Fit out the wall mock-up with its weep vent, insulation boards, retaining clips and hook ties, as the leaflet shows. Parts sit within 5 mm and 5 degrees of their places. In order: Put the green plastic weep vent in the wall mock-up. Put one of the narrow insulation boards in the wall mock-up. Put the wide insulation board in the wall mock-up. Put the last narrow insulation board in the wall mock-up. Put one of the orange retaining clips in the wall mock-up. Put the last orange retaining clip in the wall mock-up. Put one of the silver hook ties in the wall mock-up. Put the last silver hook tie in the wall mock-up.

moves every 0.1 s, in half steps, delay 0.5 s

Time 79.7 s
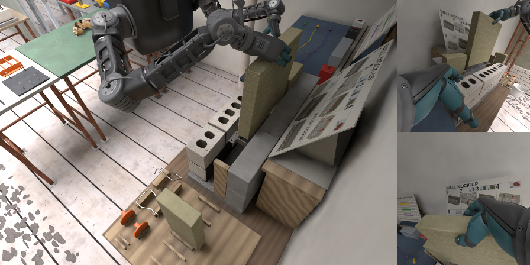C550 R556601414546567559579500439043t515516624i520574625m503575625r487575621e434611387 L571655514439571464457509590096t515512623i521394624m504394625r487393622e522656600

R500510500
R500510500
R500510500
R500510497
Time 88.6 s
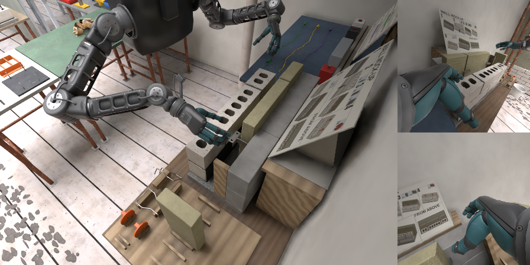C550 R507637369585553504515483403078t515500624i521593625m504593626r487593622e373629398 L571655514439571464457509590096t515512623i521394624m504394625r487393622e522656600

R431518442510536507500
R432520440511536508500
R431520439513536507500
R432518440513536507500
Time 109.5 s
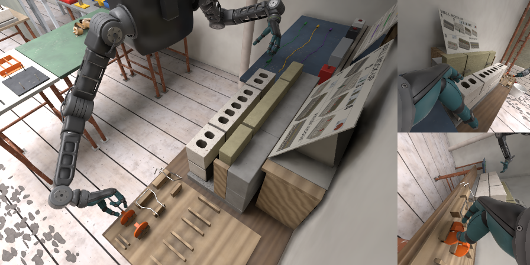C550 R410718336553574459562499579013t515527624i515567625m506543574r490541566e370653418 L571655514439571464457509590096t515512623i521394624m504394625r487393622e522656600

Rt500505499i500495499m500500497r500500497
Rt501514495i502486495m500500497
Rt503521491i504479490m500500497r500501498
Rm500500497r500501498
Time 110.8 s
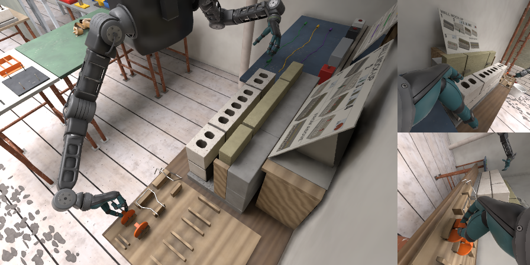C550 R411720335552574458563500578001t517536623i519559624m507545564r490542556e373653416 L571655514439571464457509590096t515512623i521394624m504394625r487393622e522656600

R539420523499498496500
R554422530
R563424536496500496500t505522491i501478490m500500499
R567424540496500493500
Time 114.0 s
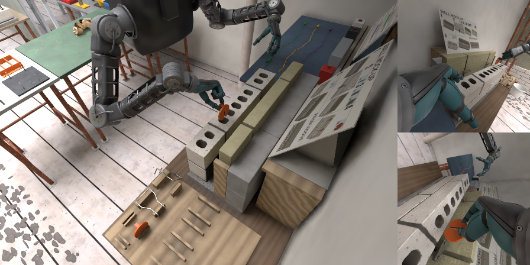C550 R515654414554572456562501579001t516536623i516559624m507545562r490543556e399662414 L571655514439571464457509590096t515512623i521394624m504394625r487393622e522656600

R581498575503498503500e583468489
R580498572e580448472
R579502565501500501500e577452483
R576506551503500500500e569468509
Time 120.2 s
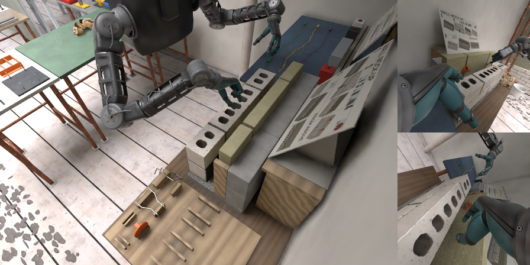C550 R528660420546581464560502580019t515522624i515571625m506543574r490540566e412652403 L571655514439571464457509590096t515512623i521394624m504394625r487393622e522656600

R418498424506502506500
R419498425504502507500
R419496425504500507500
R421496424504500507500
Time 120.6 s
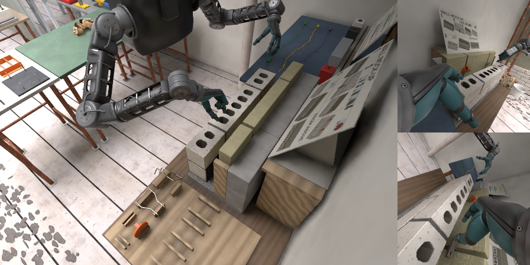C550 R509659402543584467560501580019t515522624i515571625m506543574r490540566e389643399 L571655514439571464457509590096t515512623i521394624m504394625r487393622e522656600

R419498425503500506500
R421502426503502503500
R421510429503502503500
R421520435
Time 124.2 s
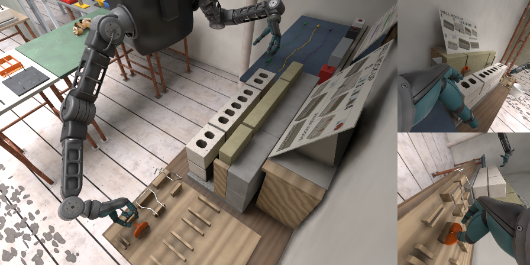C550 R425717325553574459562499578011t515528624i516566625m506543574r490540566e382645403 L571655514439571464457509590096t515512623i521394624m504394625r487393622e522656600

hold
Rt500504500i500496500
hold
Rt500504500i500496500
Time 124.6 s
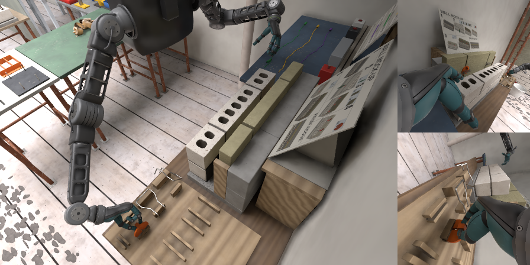C550 R427720323553574459562499578008t515531623i516563625m506543574r490540566e388645400 L571655514439571464457509590096t515512623i521394624m504394625r487393622e522656600

Rt500503500i500495500
Rt500503500
Rt500503500i500495500
Rt501503499i501495499
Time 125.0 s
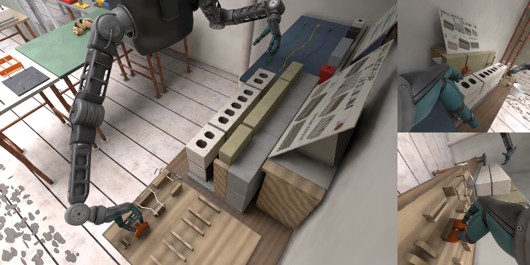C550 R427720323553574459562500578009t515530624i515564625m506543574r490540566e388645400 L571655514439571464457509590096t515512623i521394624m504394625r487393622e522656600

Rt502514495i503485494m500500497r500500498
Rt503524490i505476489r500500497
Rt503527489i505475488m500500497r500500497
Rt503527489i505475488m500500497r500500497
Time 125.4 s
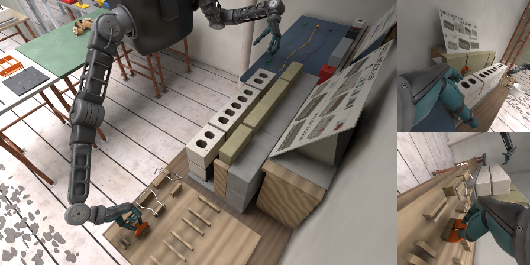C550 R427720323553574459562500578004t515533624i515560626m506543574r490540566e388645400 L571655514439571464457509590096t515512623i521394624m504394625r487393622e522656600

Rm500500497r500500497
Rm500500497r500500497
Rm500500497r500500497
hold
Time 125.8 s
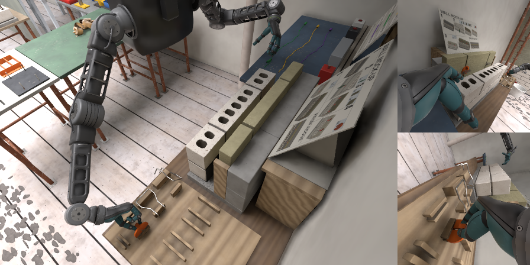C550 R427720323553574459562500578001t515534624i516557625m506543572r490540564e388645400 L571655514439571464457509590096t515512623i521394624m504394625r487393622e522656600

R500498500m500500497r500501497
R500484500
R500466500m500500497
R503442503r500501499
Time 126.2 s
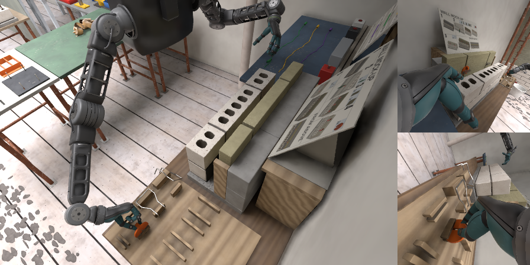C550 R427720323553574459562500578001t515535624i516557625m506544568r490540560e388645400 L571655514439571464457509590096t515512623i521394624m504394625r487393622e522656600

R509424508499500499500e433486524
R520418519m500501498r500501499e427480527
R533418529499500496500
R547420540497500494500
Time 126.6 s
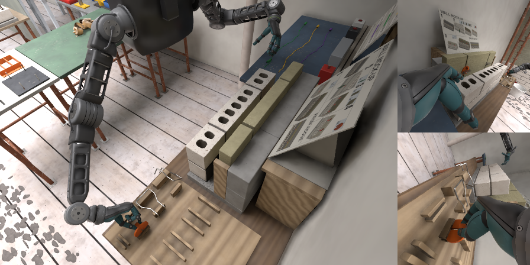C550 R427717323553574459562500578001t515535624i516557625m506544565r490541557e384645402 L571655514439571464457509590096t515512623i521394624m504394625r487393622e522656600

R556420549497498494500
R560420553497498494500
R559420551497500494500e461474518
R559420551496500493500e466474512
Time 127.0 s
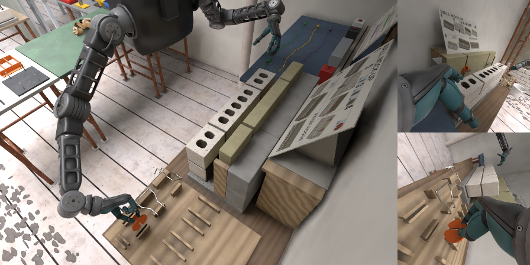C550 R431701326553574458562500578001t515535624i516557625m506545563r490543556e370642407 L571655514439571464457509590096t515512623i521394624m504394625r487393622e522656600

R559420551496498493500
R560422553497498494500
R562424551496498496500
R563430553e491476494
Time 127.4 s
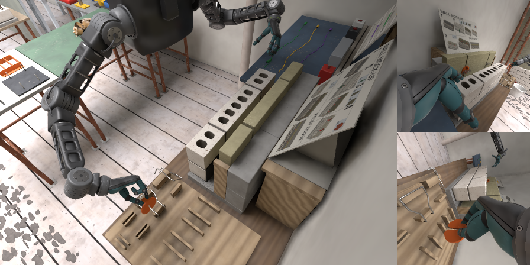C550 R442686335555571456562500578001t515535624i516557625m506545562r490543556e362638411 L571655514439571464457509590096t515512623i521394624m504394625r487393622e522656600

R565438557e496474487
R568448560500500497500e503476483
R570460562501500499500e510478479
R576470565e518480473
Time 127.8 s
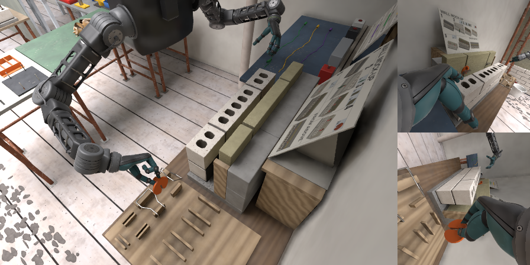C550 R455669346557568455562500578001t515535624i516557625m506545562r490543556e356633413 L571655514439571464457509590096t515512623i521394624m504394625r487393622e522656600

R579482568503498503500
R580490572504498504500
R583494575504498504500
R586498575504498504500
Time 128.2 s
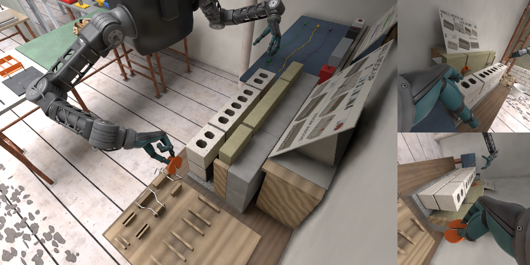C550 R471656360558567454562500578001t515535624i516557625m506545562r490543556e356627410 L571655514439571464457509590096t515512623i521394624m504394625r487393622e522656600

R585498573506500506500
R583498572506500506500
R582500568504498504500
R580504552504498504500
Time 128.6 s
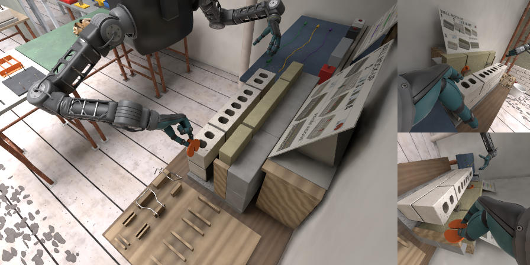C550 R488654375556570456561500579001t515535624i516557625m506545562r490543556e364628403 L571655514439571464457509590096t515512623i521394624m504394625r487393622e522656600

R576508534
R570512514501500501500
R559514499
R542512494
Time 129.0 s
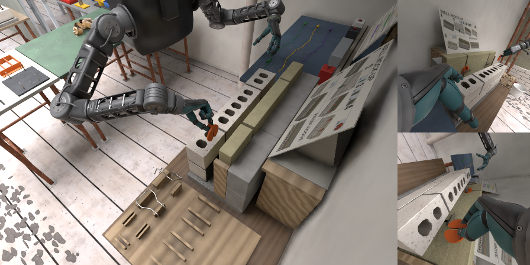C550 R505653390554574459561500579001t515535624i516557625m506545562r490543556e381639399 L571655514439571464457508590096t515512623i521394624m504394625r487393622e522656600

R527510495
R513504496
hold
R500500500
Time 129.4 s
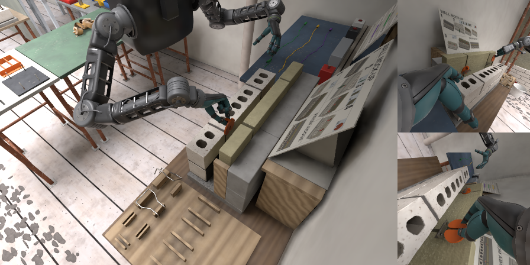C550 R519655394553575460561500580001t515535624i516557625m506545562r490543556e394644398 L571655514439571464457509590096t515512623i521394624m504394625r487393622e522656600

hold
hold
R503504497
R504508493501502499500
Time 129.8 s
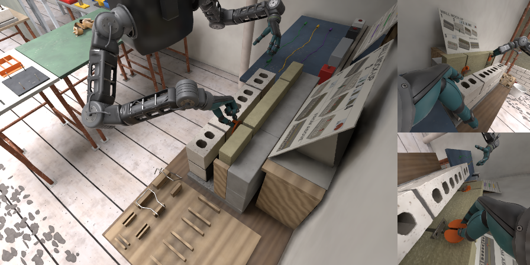C550 R524657393553575460561500580001t515535624i516557625m506545562r490543556e401645398 L571655514439571464457509590096t515512623i521394624m504394625r487393622e522656600

R507512490501504499500
R510516490501504499500
R508520491
R504522496
R500522500
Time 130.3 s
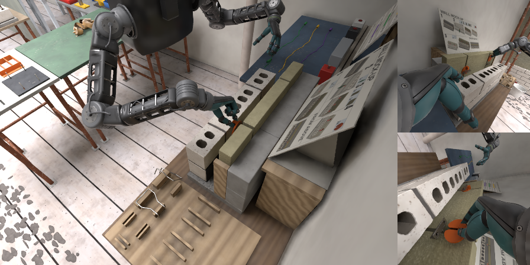C550 R524658393553575460561499579001t515535624i516557625m506545562r490543556e401646398 L571655514439571464457509590096t515512623i521394624m504394625r487393622e522656600

R500522500
R500524500
R500526500
R500526500
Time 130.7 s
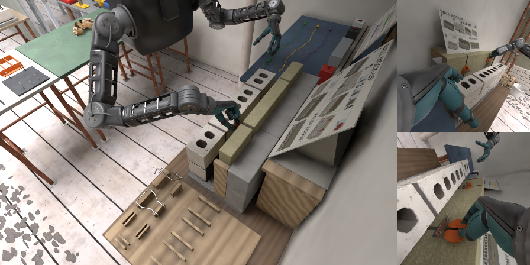C550 R526661391553575460562498578001t515535624i516557625m506545562r490543556e402647399 L571655514439571464457509590096t515512623i521394624m504394625r487393622e522656600

R500522500
R500518500
R500512500
hold
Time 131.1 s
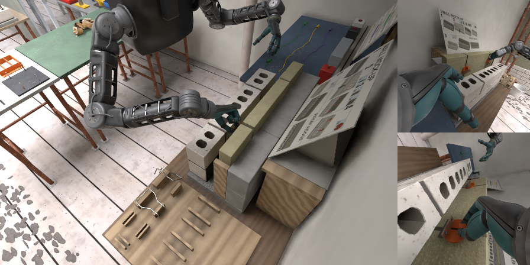C550 R526666391553575460562498578001t515535624i516557625m506545562r490543556e401648400 L571655514439571464457509590096t515512623i521394624m504394625r487393622e522656600

hold
hold
R500500500t502514495i502487495
Rt499500500i500499500
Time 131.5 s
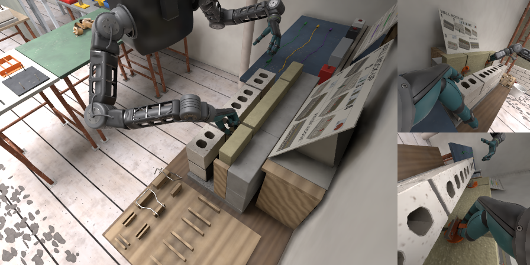C550 R526671391553575460562498578001t515535624i516557625m506545562r490543556e401650401 L571655514439571464457509590096t515512623i521394624m504394625r487393622e522656600

Rt500498500i500502500
Rt500496500i500504500
Rt500494500i499507500m500500502r500499502
Ri499507500m500497504r500499505
Rt500497500i499504500m500500506r500499505
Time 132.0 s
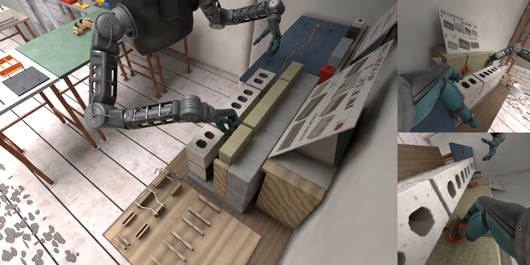C550 R526671391553575460562498578003t515534624i516558625m506545562r490543556e401650401 L571655514439571464457509590096t515512623i521394624m504394625r487393622e522656600

Ri500501500m500500504r500499506
R494494503m500500507r500499505
R487482510m500500506r500499504
R473468516
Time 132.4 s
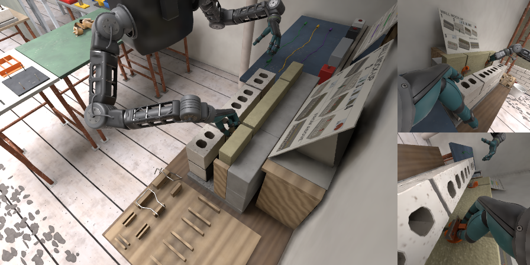C550 R526671391553575460562498578010t515529624i515564625m506545563r490542557e401650401 L571655514439571464457509590096t515512623i521394624m504394625r487393622e522656600

R456458519r500500501
R447456518501500499500m500500501
R445460517
R454466514500500500500
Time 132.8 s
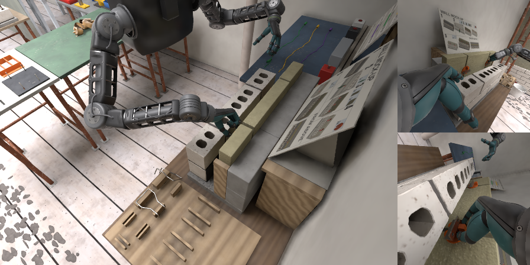C550 R525670391553575460562498578012t515527624i515567625m506543571r490541564e400650401 L571655514439571464457509590096t515512623i521394624m504394625r487393622e522656600

R466478509
R482488505
hold
hold
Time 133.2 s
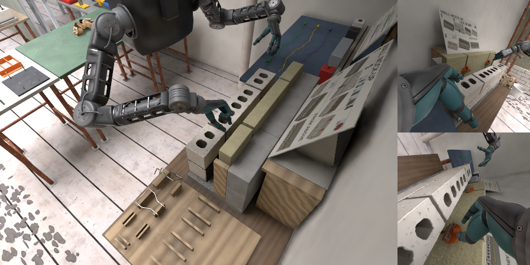C550 R516662395553575460563498578013t515527624i515566625m506544574r490540566e393646400 L571655514439571464457509590096t515512623i521394624m504394625r487393622e522656600

hold
hold
hold
Rt500496501i500506501m499500504r500500501
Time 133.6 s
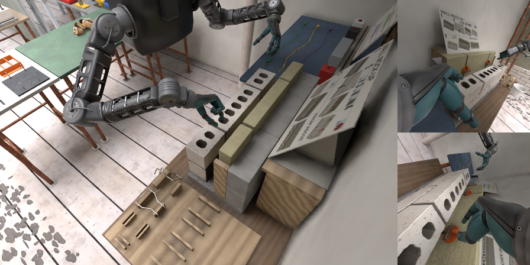C550 R510657397553574460562498578013t515527624i515566625m507543574r490540566e385642400 L571655514439571464457509590096t515512623i521394624m504394625r487393622e522656600

Rt500484502i500518502m499502519r500498514
Rt500471501i501529500m498523542r498512541
Rt500467498i505530498m498555545r497544553
Rt500476497m498553529r497561539
Ri504510498m500539508r500548514
Rm500517500r501525500
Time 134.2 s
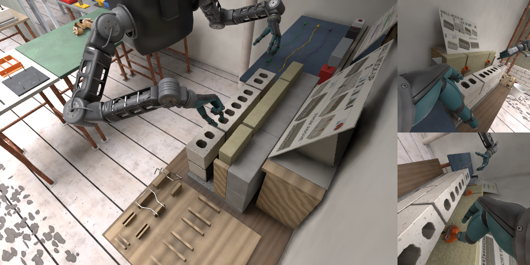C550 R510657397553575460562498578021t515522625i515574627m506543581r490539570e385642400 L571655514439571464457509590096t515512623i521394624m504394625r487393622e522656600

Rr500512498
R497500497i501500500m500502499r500504499
R484500488501500501500t501507502i500496502m500497500
R467500474504500504500t500502501i500498501m500497500
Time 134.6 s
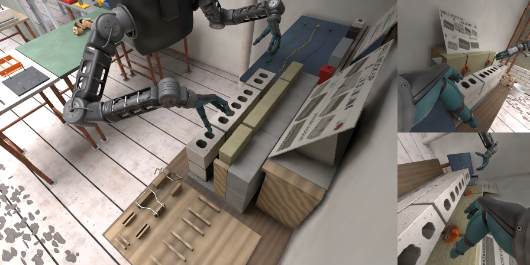C550 R510657397553575460562498578096t515489623i520604625m503599626r487595624e385642400 L571655514439571464457509590096t515512623i521394624m504394625r487393622e522656600

R443500456506500508500
R427498440507500510500
R417498434509500511500
R417498434509502511500
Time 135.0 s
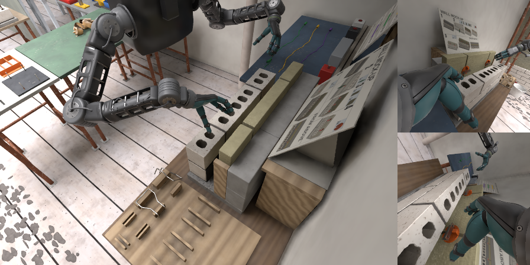C550 R509657396553575460562498578096t515488623i521605624m504606625r488605622e385642400 L571655514439571464457509590096t515512623i521394624m504394625r487393622e522656600

R418500435509502511500
R418502435509500511500
R420508436510500513500
R423516442510500513500
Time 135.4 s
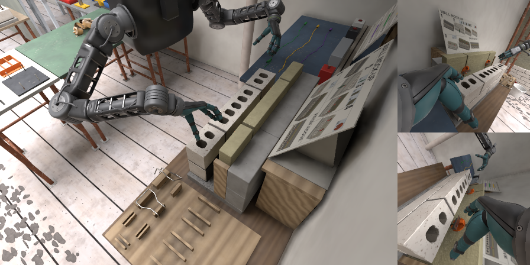C550 R497657387549579463563498578096t515490624i521603625m504603626r488604622e376635400 L571655514439571464457509590096t515512623i521394624m504394625r487393622e522656600

R427528449510500513500
R428538453509500514500
R433550457510502515500
R437560464510502515500
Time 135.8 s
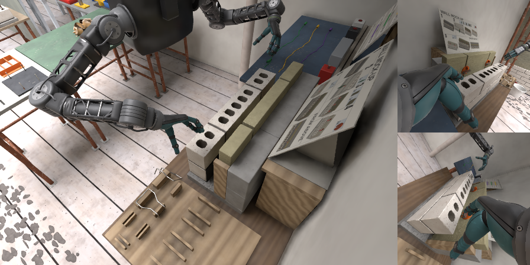C550 R477658371541586469563498577096t515490624i521603625m504603626r488604622e363623401 L571655514439571464457509590096t515512623i521394624m504394625r487393622e522656600

R440574470512500514500
R443580473512500514500
R444584474512502517500
R444584474512502517500
